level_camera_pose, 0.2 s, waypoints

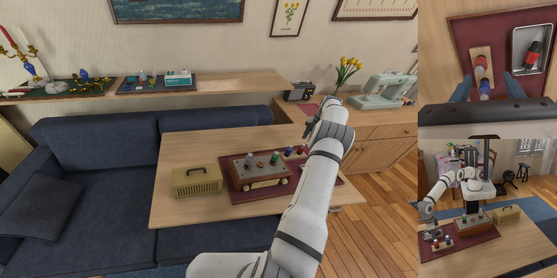R 539 604 671, -7 100 -2, 15 -1 -99, 59. Base. Head 0 41. Camera 745, 0 66 75, 100 0 0
R635651418493600498515499401059 B500500500 E500500

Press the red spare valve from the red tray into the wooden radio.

R634651422499600500518500402059 E498500
